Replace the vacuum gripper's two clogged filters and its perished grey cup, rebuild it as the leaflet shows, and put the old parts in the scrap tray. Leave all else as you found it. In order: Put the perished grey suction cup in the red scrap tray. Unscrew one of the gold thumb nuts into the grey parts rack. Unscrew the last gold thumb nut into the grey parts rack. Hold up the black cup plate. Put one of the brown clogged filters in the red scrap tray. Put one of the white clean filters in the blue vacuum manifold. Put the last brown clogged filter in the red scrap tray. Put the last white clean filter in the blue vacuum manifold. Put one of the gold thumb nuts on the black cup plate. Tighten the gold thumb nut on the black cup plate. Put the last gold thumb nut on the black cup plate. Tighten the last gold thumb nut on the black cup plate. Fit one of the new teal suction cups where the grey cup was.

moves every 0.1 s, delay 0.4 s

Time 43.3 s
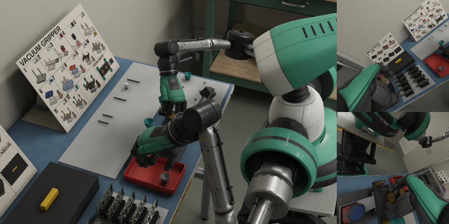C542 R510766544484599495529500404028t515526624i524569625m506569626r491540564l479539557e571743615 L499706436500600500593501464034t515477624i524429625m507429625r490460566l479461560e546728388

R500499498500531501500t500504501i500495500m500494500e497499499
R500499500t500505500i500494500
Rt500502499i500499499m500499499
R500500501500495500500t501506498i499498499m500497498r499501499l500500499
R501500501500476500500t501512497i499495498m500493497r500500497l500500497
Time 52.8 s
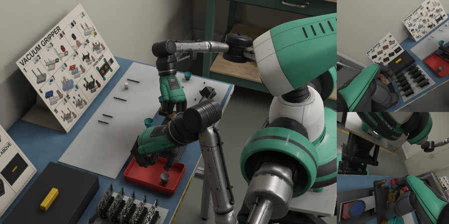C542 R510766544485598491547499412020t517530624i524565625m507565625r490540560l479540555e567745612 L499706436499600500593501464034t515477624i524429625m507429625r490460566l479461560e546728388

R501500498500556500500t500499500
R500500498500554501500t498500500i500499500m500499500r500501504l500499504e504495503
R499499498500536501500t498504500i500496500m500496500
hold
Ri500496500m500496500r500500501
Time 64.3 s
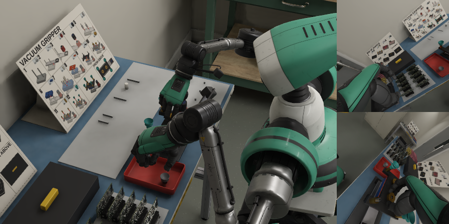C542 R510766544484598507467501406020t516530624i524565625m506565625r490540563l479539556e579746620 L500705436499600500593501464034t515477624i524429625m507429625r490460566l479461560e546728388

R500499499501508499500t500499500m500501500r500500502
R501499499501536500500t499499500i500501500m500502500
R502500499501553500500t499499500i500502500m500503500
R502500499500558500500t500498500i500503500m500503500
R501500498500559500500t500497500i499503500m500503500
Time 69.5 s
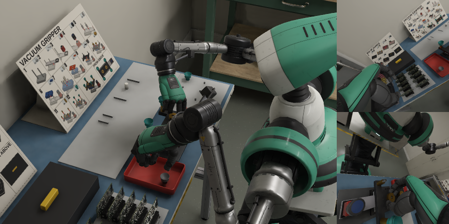C542 R510765544486599492549500413019t517530624i524565625m506565625r490541558l479540552e566745611 L500705437499600500593501464034t515477624i524429625m507429625r490460566l479461560e546728388

R501500498501548500500t500499500i500502500m500502500
R502500499500557501500t500498500i500503500m500503500
R502500499500558501500t500497500i500503500m500503500
R502500497500557500500
R500500497500553501500t498503500i500498500m500497500r500500508l501499507e503495502
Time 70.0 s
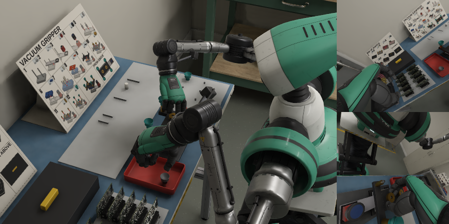C542 R510765544484599495533501405023t517528624i524566625m507566625r490540558l478540552e569745614 L499706436499600500593501464034t515477624i524429625m507429625r490460566l479461560e546728388

R499499498500534501500t498505500i500495500m500495500
R500499499m500495500
R501500500500501500500t500502500i499500500m500499500
R501500501500495500500t501507498i499499499m500498498r500500499l500500499
R501500501500477500500t501511497i499496499m499495498r500500497l500500497
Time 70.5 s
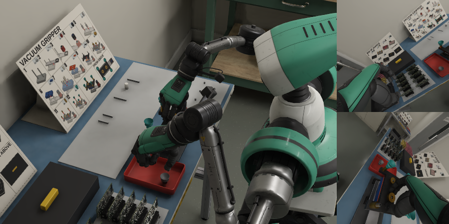C542 R510765544488599512435501424028t516526624i524569625m507569625r490540560l478539554e580742621 L500705436499600500593501464034t515477624i524429625m507429625r490460566l479461560e546728388

R501500502500457500500t501512496i499494498m499494497l501500497
R500500502499447500500t501512496i499493498m500493497r500500497l501501497
R499500502499443500500t501513496i499493498m500492497r500500497
R498499502499442500500t501514496i499493498l500500498
R498499501499443500500r500500497l500500498
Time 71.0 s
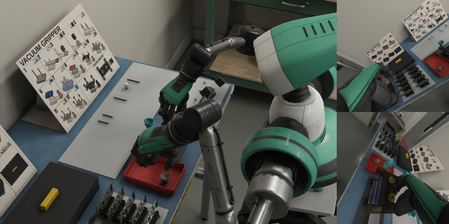C542 R510765544487599511438501421021t516530624i523566625m506567625r490540564l479539558e580743621 L500705436499600500593501464034t515477624i524429625m507429625r490460566l479461560e546728388

R499498500500461500500m500493498l500500498
R500497500501484500500t500514496r499501497l500501498
R500497500
Rt499512496i499494499m500494498l500501499
R500499500500500500500t499509497i500496499m500496498r500501499l500501499
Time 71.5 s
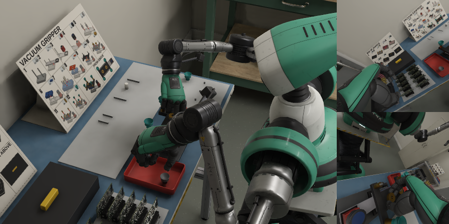C542 R510765544484598493536500407020t516531624i523566625m506565625r491540560l479540554e569747613 L500705437499600500593501464034t515477624i524429625m507429625r490460566l479461560e546728388

Rr500501499l500501499
Rr500501499
R500498500t500509498r500501499
R500495500
R500489499
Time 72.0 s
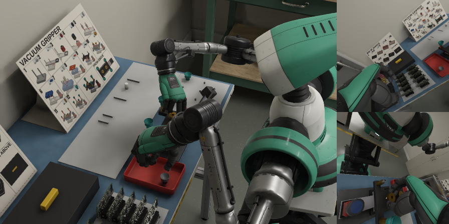C542 R510764544485599492549500413020t515530624i524566625m506566625r490541557l478541552e566746610 L500705436499600500593501464034t515477624i524429625m507429625r490460566l479461560e546728388

R500484499
R500478500
R501475500
R501479500
R500485500
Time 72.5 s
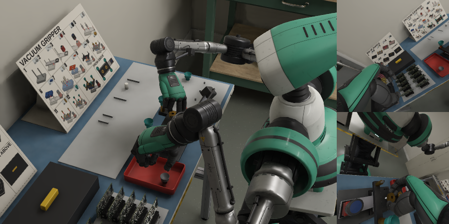C542 R510762544485599492549500413020t515530624i524566625m506566625r490542556l478542551e566745610 L500705436499600500593501464034t515477624i524429625m507429625r490460566l479461560e546728388

R500491500
hold
hold
R498496504500503500500
R495491509500507500500
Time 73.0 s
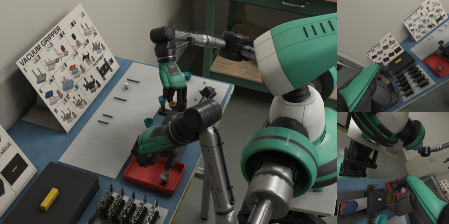C542 R510752544485599492549500413020t515530624i524566625m506566625r490542556l478542551e563741609 L500705436499600500593501464034t515477624i524429625m507429625r490460566l479461560e546728388

R489487518500513500500t500508498m500496499
R484487527500519500500t500507498e510489511
R480492535500524500500
R477499539500528500500
R476508539501528500500r500501500
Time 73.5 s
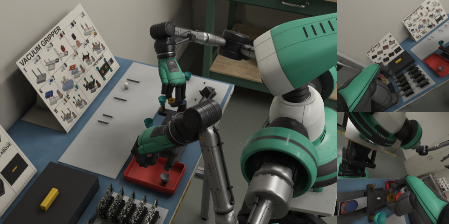C542 R509749546485599492545500411020t515530624i524566625m506566625r490542556l478542551e564739609 L499705436499600500593501464034t515477624i524429625m507429625r490460566l479461560e546728388

R478516537501526501500t500508498
R482528531500522501500t500509498i499496499m501495499
R485539525500518500500i499495499
R488547519501514500500e516515508
R491550514501511501500t501510497
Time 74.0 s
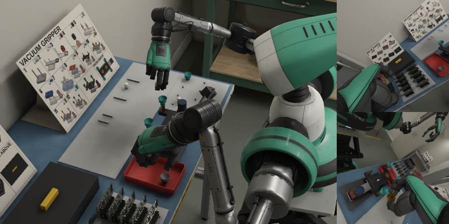C542 R497747564484599500502500400020t515530624i524565625m506566625r490543556l478542551e570737615 L500705436499600500593501464034t515477624i524429625m507429625r490460566l479461560e546728388

R494549510500508501500
R497546507500505501500
R499539504501503500500
R499531502
R500521500t502508498i499496499
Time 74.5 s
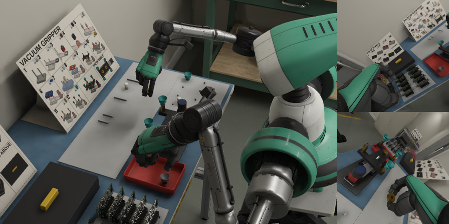C542 R489768577484599506470500405020t514530624i524565625m507566625r490543556l478542551e578744620 L499706436499600500593501464034t515477624i524429625m507429625r490460566l479461560e546728388

R500512500t501505499i499498500m500497499
Rt500502500i500499500m500499500
Rt499500500i500500499m500501500
Rt499499500i500501500m500501500
Rt500499500i500502500m500502500
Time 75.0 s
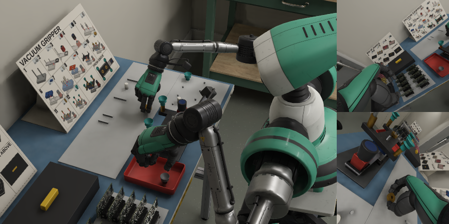C542 R488788579485599507465501406020t515531624i524565625m507566625r490543556l478542551e581752620 L499705436499600500593501464034t515477624i524429625m507429625r490460566l479461560e546728388

Rt500498500i500503500m500503500
Rt500494500i500506500m500505500r500499501l500499501
Rt500493500i500505500r500500503l500500503
Rr500498506l500499503
Rr500499503l501497504
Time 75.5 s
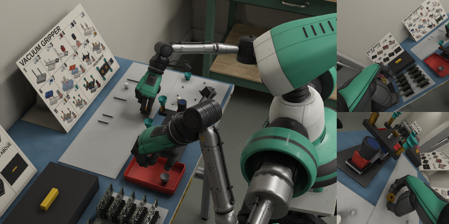C542 R488789579484599507465501406024t514528624i524567625m507568626r490543556l478542551e581752620 L500705436499600500593501464034t515477624i524429625m507429625r490460566l479461560e546728388

Rt501499500i499500500r500497504l501498504
Rr500498503l501499503
Rr500499503
Rr500500502l500500502
hold
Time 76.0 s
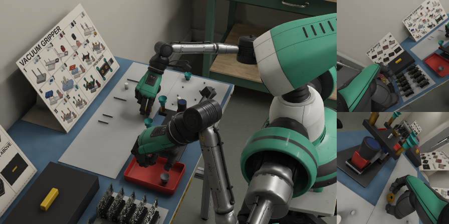C542 R488789579484599507465501406036t514521624i524573625m507573626r490541561l478540555e581752620 L500705436499600500593501464034t515477624i524429625m507429625r490460566l479461560e546728388

R500499500r500501501
R502493500500501500500r500501501
R504484500500502500500
R509472502500505500500
R515463504500508500500e515484512
R523461506500512500500e523482515
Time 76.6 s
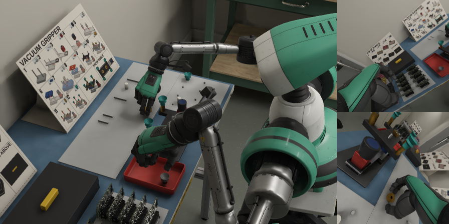C542 R488788579484599507465501406037t515521624i523573625m507573626r490540565l479539559e581752620 L500705436499600500593501464034t515477624i524429625m507429625r490460566l479461560e546728388

R529463507500515500500e529484515
R532463508499517500500e533483514
R533464508499518500500e531483511
R533464508500518499500
R531467507500516499500
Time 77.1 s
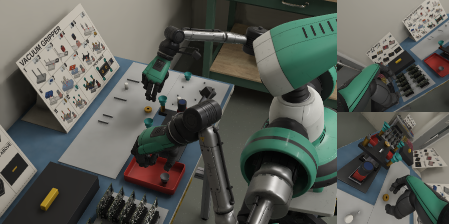C542 R496772582485598509451501413037t515521624i523573625m507573626r490540566l479539559e587746624 L499705436499600500593501464034t515477624i524429625m507429625r490460566l479461560e546728388

R524474506500512500500
R515483504500508499500
R507492502500504499500
R502498501
hold
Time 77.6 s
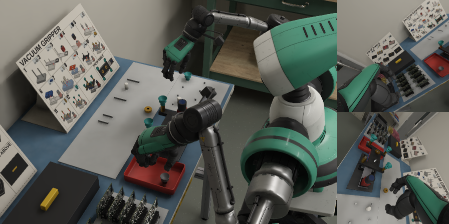C542 R513753586488598513426500432037t515521624i523573625m507573626r490540566l479539559e604737630 L500705436499600500593501464034t515477624i524429625m507429625r490460566l479461560e546728388

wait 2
L500500500500501500500
L499502500500502499500
L498505499500504499500
L497508499500507498500
L497511500500511498500
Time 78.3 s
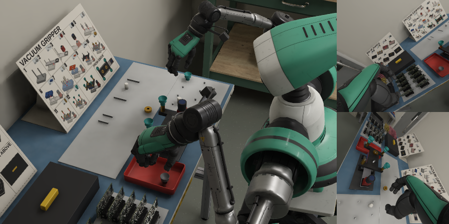C542 R516750587489598514423500436037t515521624i523573625m507573626r490540566l479539559e608735631 L500705436499600500593501464034t515477624i524429625m507429625r490460566l479461560e546728388

Re500501500 L496513501501514498500e495514502
L494515503501516498500e492517504
L493517506501519498500e490516506
L492519509502522498500e491517506
L491519513503524499500e489517508
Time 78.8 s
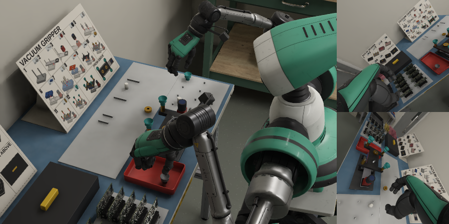C542 R516750587489598514423500436037t515521624i523573625m507573626r490540566l479539559e608735631 L498709436502600500589498454034t515477624i524429625m507429625r490460566l479461560e545731388

L491520518503527500500e485518511
L491519524504530502500e482517514
L492518530505532504500e481517516
L493515535505534505500e478514519
L495512540505536507500e475511523
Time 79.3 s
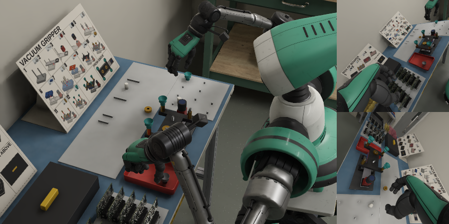C542 R516750587489598514423501436037t515521624i523573625m507573626r490540566l479539559e608735631 L495719440506600501566497425034t515477624i524429625m507429625r490460566l479461560e540740391

L496510545506536508500e474508525
L499507548507536509500e475504526
R500500500 L503505551507537509500e475499527
L506503552506536510500e476494528
L509502553506535510500e477492529
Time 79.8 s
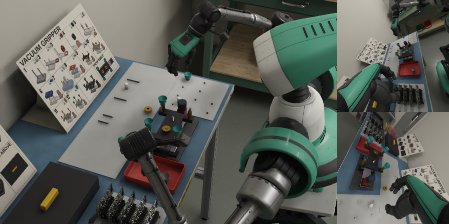C542 R516750587489598514423501436037t515521624i523573625m507573626r490540566l479539559e608735631 L490728457500600506509506401034t515477624i524429625m507429625r490460566l479461560e529747401

L511502552505532509500e479489530
L513504551504529507500e481487531
L514505549502525505500e483486531
L514508547500521503500e485486531
L514509544499517502500e487486530
